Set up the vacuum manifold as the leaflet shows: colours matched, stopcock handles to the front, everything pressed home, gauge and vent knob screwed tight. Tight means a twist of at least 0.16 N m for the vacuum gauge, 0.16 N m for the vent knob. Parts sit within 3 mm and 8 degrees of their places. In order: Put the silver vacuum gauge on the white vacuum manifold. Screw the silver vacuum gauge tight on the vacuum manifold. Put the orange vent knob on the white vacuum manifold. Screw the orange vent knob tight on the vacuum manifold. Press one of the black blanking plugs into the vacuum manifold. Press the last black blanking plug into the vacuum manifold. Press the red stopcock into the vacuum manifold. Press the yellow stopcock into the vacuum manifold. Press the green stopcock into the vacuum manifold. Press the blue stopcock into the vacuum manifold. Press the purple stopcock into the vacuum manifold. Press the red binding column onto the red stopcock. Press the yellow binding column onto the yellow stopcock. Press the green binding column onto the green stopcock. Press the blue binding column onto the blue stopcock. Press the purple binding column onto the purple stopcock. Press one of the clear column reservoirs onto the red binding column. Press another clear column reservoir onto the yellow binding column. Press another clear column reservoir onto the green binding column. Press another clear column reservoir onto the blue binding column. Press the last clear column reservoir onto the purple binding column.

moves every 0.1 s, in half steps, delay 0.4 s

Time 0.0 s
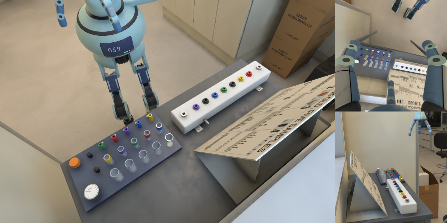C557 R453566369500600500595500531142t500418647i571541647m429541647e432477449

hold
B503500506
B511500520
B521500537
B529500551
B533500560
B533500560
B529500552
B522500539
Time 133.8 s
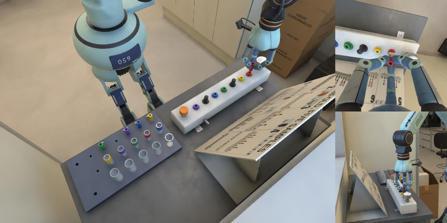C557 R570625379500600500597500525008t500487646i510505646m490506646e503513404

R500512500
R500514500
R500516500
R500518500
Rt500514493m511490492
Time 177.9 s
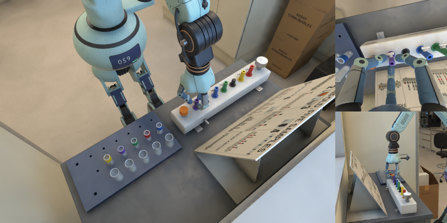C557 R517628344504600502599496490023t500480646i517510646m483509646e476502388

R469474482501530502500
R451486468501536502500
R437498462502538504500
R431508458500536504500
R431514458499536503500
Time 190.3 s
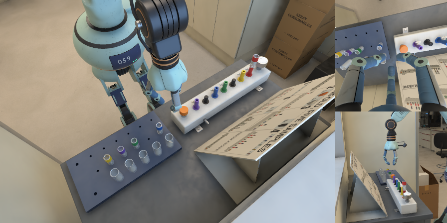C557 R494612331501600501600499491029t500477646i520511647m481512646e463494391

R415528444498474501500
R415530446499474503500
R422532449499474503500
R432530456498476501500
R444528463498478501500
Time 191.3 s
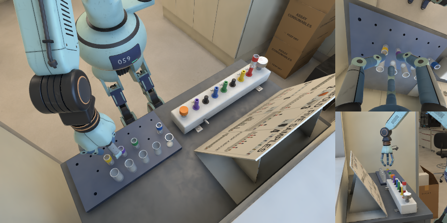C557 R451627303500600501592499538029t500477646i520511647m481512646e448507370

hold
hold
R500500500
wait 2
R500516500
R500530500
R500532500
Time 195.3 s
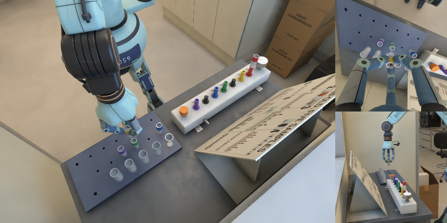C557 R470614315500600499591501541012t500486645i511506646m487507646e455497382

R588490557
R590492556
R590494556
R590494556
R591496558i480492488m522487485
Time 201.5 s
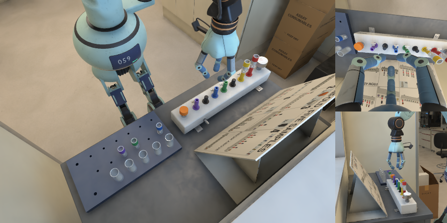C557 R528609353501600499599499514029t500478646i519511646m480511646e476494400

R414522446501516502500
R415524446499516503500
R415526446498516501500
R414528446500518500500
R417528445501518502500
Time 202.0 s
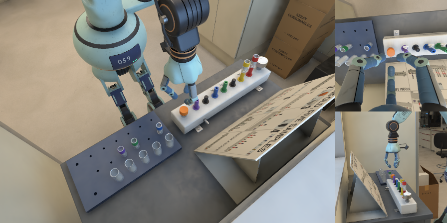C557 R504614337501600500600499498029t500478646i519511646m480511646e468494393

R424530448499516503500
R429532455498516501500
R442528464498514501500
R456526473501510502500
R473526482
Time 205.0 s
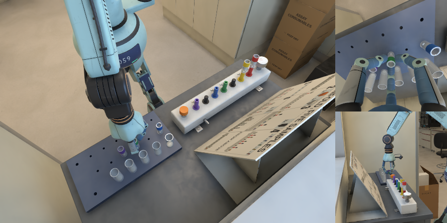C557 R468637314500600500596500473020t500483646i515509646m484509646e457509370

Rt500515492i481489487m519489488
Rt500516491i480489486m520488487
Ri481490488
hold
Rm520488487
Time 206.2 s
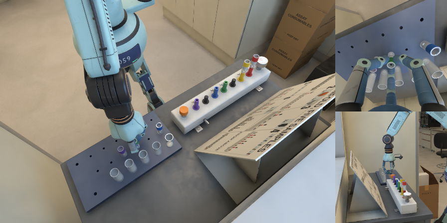C557 R468637314500600500596500473012t500487645i511506645m487508646e457509370

R568448543i481491488m520488486
R580452550
R585458554
R589462554
R590466556
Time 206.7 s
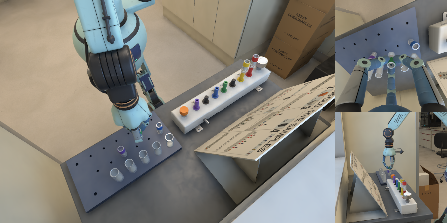C557 R474625318500600500596500472012t500487645i511506645m487508646e458501378

R588470557
R588472557i481492489
R589478554
R592482555
R593486557
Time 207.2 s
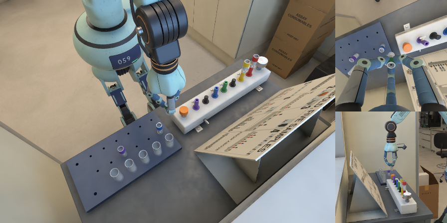C557 R498613333499600499596500473012t500487645i511506645m487508646e465494391

R591490558
R585498554
R580506550
R564514540
R548524530
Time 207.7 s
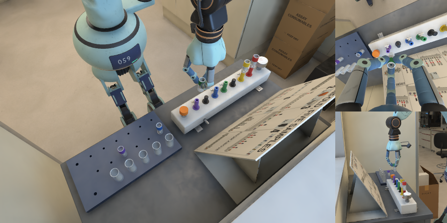C557 R523607349499600499596501472012t500487645i511507645m487508646e473494398

R526526516
R511526508
R504514503
hold
Ri480493489
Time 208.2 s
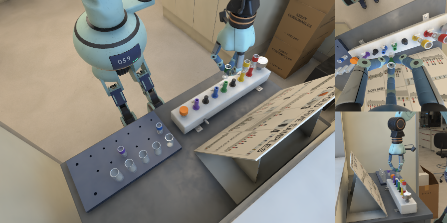C557 R542610361499600500596501473012t500487645i511507645m487508646e483498400

hold
hold
hold
Rt500509496i487496494m515491492
hold
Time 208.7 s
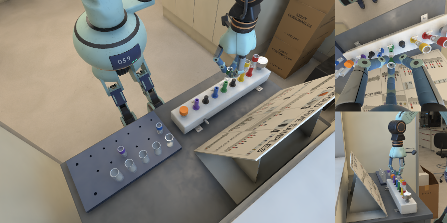C557 R544613362500600500596500473012t500487645i511507645m486508646e485499400

Rm516491491
Ri487495493
R500502500
R499504503497500499500
R499506503496500497500
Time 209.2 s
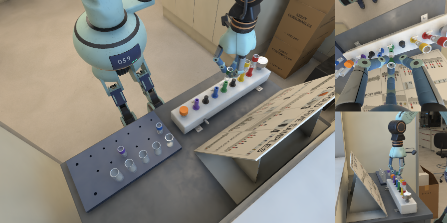C557 R544613362500600500596500473012t500487645i511508646m486508646e485499400

R501508502496500497500
R500512500
R500516500
R500518500
R500516500
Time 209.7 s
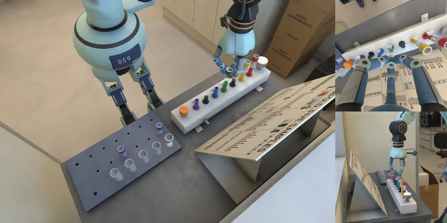C557 R544614362501600498596499473012t500487646i511508646m486508646e485499400

R500514500
R500512500t499511495i485494492m519490489
Rt499512493i483493490m520489487
R500506500t499514492i482492489m522488485
R500502500t499514492m522489486
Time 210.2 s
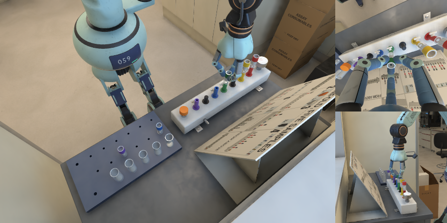C557 R544618362501600497596498473012t500487646i511507646m486508646e486500400

Rt499513493
Rt499513493
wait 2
R500502500t500507497i490496495m512494494
R500500500t500501500i499500500m501500500
Rt500498500i502501500m498501500
Rt500496500i503502500m497502500
Rt500494500i506503500m496503500
Rt500493500i507503500m495503500
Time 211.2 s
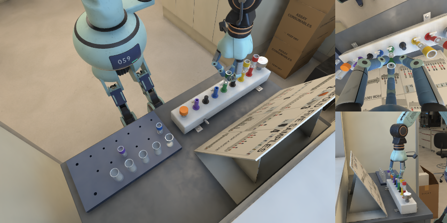C557 R544618362501600497596498473013t500487646i511508646m485508646e486500400

Rt500495501i505502501m498501501
R500496500
R500484500
R499470498500496500500
R493458495500488500500
R479456488501480502500
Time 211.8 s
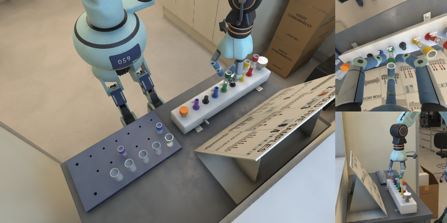C557 R544618362501600498596498473028t500479646i518511646m480511646e486500400

R456468473501476502500
R435484458501476502500
R424500448501476502500
R421512447501476502500
R420520450501476502500
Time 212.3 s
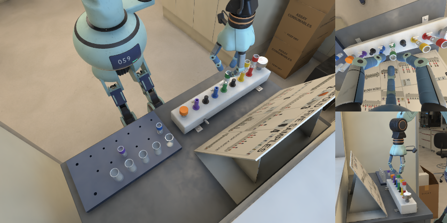C557 R542609361501600498598498481029t500478646i519511647m481511647e482496401

R418524451501476502500
R419528453500476500500
R421532452498478501500
R422536454499478503500
R426538454499476503500
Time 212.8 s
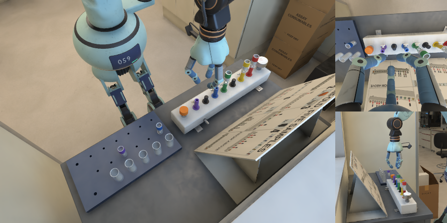C557 R521610348501600499600499504029t500478646i519511647m481511647e472494397

R430540456501476502500
R439538461501478502500
R452536470498482501500
R465534479498488501500
R480530487
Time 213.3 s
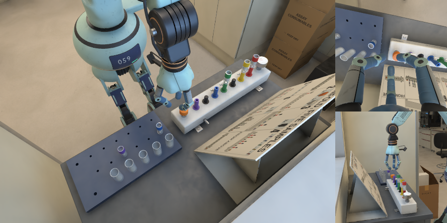C557 R499619335501600500596500527029t500478646i519511647m481511647e466496389

R489524492500498500500
R496512497
hold
hold
hold
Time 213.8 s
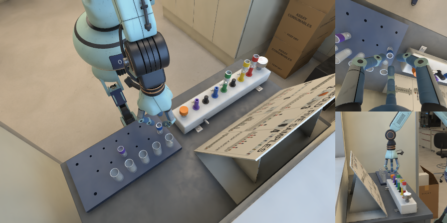C557 R487629327500600500592500540029t500478646i519511647m481511647e464501380

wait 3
R500516500
R500532500
R500534500
R500526500
R501514502
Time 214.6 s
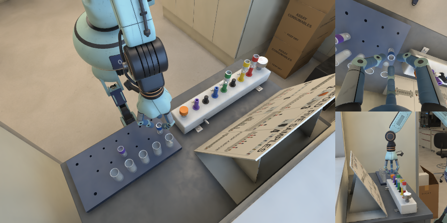C557 R487630327500600500591500540029t500478646i519511647m481511647e464502380

hold
R500500500
hold
Rt500505500i496497500m505497500
hold
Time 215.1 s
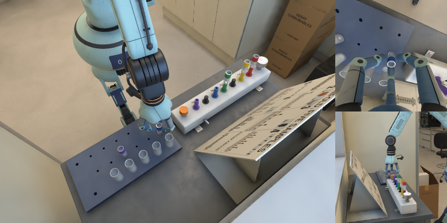C557 R487637327500600500591500540029t500478646i519511647m481511647e466506376

Rt500505500i496497500m505497500
Rt500505500i495497500m506497499
Rt500505500i495498500m505497500
Rt500503500i498499500m501499500
Rt500506497i492495495m509495495
Rt500512493i484491490m517490489
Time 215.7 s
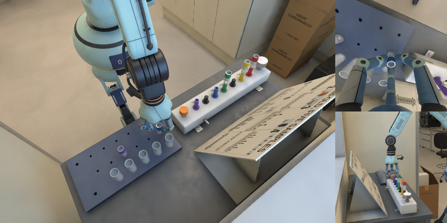C557 R487637327500600500591500540018t500483647i515509647m485508647e466506376

Rt500517490i479488485m523487484
Rt500516491i480489487
hold
Ri480490488
hold
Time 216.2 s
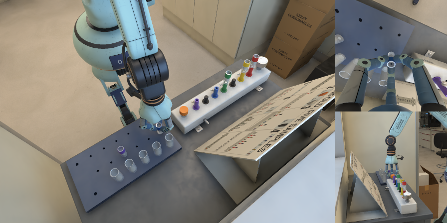C557 R487637327500600500591500540013t500486646i513507646m487507647e466506376

R500498500
R500484500
R501468502
R506454504
R514442506
R528434517i480491488m521487485
R545432529
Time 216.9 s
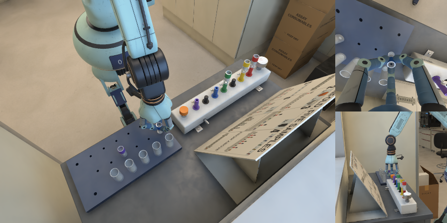C557 R487636327500600500591500540012t500487646i513506646m488507647e465505377

R561440539
R572450543
R578462546
R584470548
R585478550
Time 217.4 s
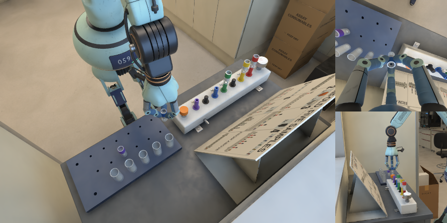C557 R493620331500600500591500540012t500487646i513506646m488507646e464497387

R585484552i479492488
R579494548500500500500
R572502543
R560510535
R544516527
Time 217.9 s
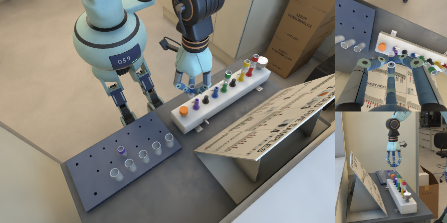C557 R515610344500600500591500540012t500487646i513506646m488507646e470493396

R526520516
R512520507
R505512502
hold
hold
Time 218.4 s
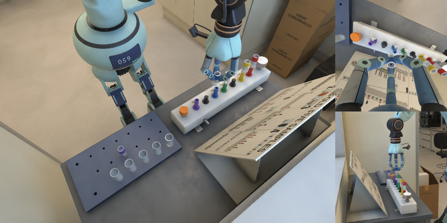C557 R533611355499600500591501540012t500487646i512507646m487507647e479496399

hold
hold
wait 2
R498502501499500498500
R498506501498500496500
R500508500498500496500
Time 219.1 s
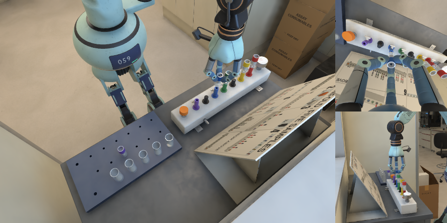C557 R535613356500600500591500540012t500487646i512507646m487507647e481498398

R500510500
R502514499
R500516500
R500516500t499514492i480492488m522486484
R500514500
R500512500
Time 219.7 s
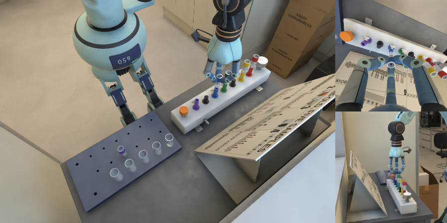C557 R535615356502600499591499540012t500487646i512507646m487507647e480498398

hold
R500506500
R500502500i481493489m522487485
hold
R502502499
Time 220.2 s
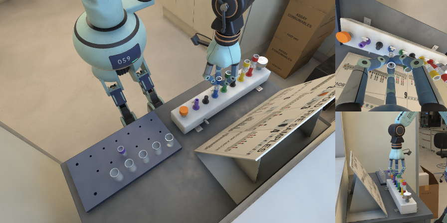C557 R535618356502600499591499540012t500487645i512507645m487507646e481499397

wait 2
R500502500t500507497i490496496m512493494
R500500500t500501500i499500500m501500500
Rt500498500i502501500m498501500
Rt500496500i503502500m497502500
Rt500494500i505503500m495503500
Rt500493500i506503500
Rt500496501i504502501m497502500
R500498500
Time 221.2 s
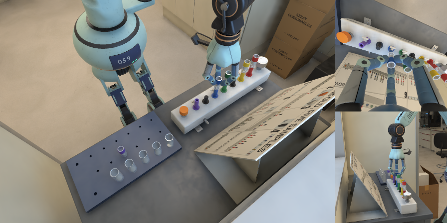C557 R535618356502600499591499540016t500485646i514508646m485508647e481499397

R500484500
R499470498
R490458494
R477454485t500499500
R456462470
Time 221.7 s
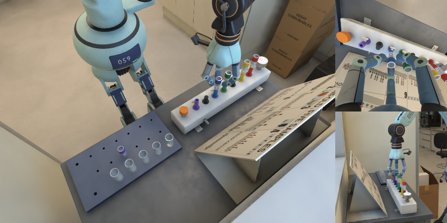C557 R535617356502600499591499540028t500478647i519511647m481511647e481499397

R435476458501500502500
R422488449
R417498445
R415506446
R415512448
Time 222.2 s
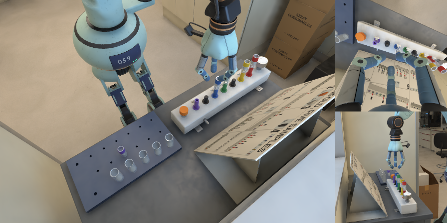C557 R528607351502600499591499540029t500477647i519511647m481511647e475494399

R415514448499500503500
R415514446
R415518446
R416524447501500502500
R416526447
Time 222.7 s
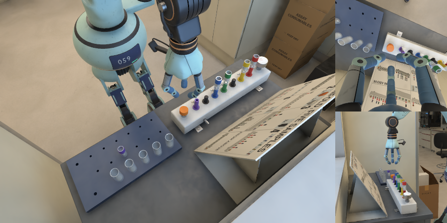C557 R504608337502600499591499540029t500477647i519511647m481511647e466492395

R417528449
R420532450
R422538449
R431540454499500503500
R441540462
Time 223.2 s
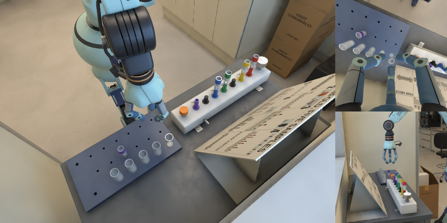C557 R481613322501600500591499541029t500477647i519511647m481511647e459495386

R456540473
R468538480
R481532489
R494524496
R499512498
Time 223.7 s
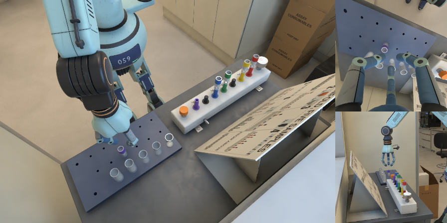C557 R462624310500600500591500541029t500477647i519511647m481511647e453503375

R500504500
hold
hold
hold
hold
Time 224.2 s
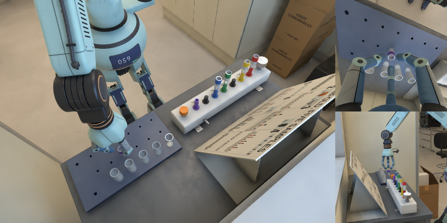C557 R458631308500600500591500541029t500477647i519511647m481511647e451507370

hold
R500516500
R500530500
R500532500
R500526500
R500516500
R500504500
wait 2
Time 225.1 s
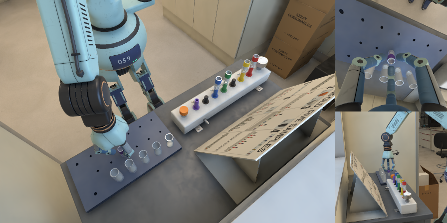C557 R458635308500600500591500541029t500477647i519511647m481511647e452510367

Rt500505500i495497500m505498500
hold
Rt500505500i495497500m505497500
Rt500505500i495497500m505497500
Rt500505500i495497500m504497500
Rt500506500i497498500m502498500
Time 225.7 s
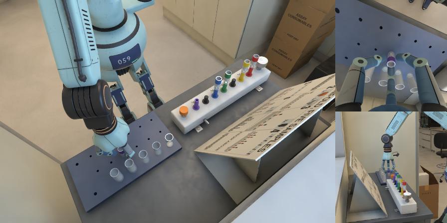C557 R458637308500600500591500541024t500480647i517510647m482510647e452511367

Rt500506497i491495495m508495495
Rt500512493i483491489m516490490
Rt500517489i477487483m523487484
Ri479488485m522488485
Rt500515491i480489486
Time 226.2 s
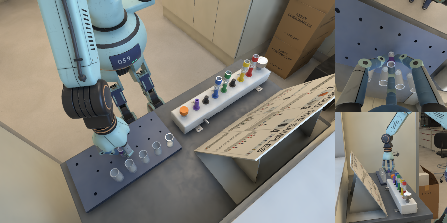C557 R458637308500600500591500541015t500485648i513508648m486508648e452511367

Rt500515492i480490487
Rm521488486
R500496500
R500482500
R504468503
R520458513
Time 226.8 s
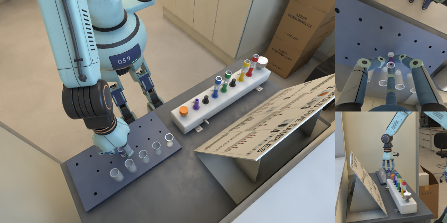C557 R458637308500600500591500541012t500486646i511506646m487508646e452511367

R539454525
R561454537
R573456544
R580460550
R585462552
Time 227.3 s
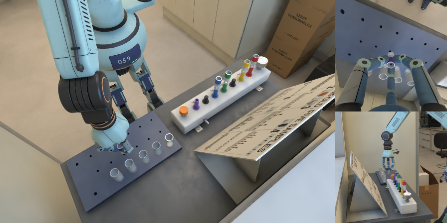C557 R460631309500600500591500540012t500486646i511506646m487507646e452507370

R588466553
R587468555i479491487
R590472556
R589474554
R585478552
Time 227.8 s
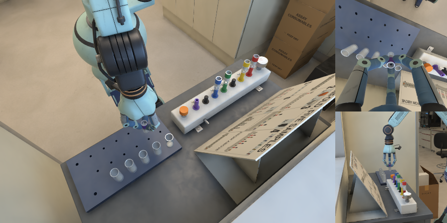C557 R480619321499600499591501541012t500486646i511506646m487507646e460498382

R579484548
R567494541
R553502532
R535512521
R516516510
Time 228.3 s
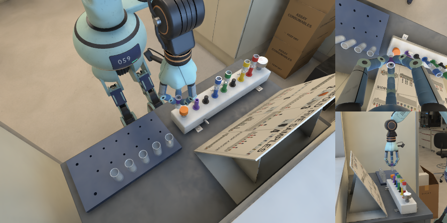C557 R505612336499600499591501541012t500486646i511506646m487507646e467494392

R506512504i479492487m522487485
hold
hold
hold
hold
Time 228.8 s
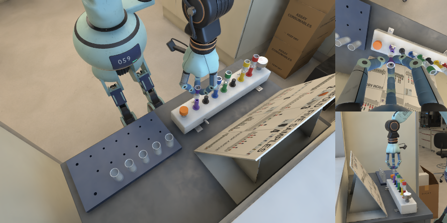C557 R517613344499600500591501541012t500486646i511506646m487507646e473495394

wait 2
R501502502498500496500
R502506504496500495500
R499508503
R501510502
R500514500
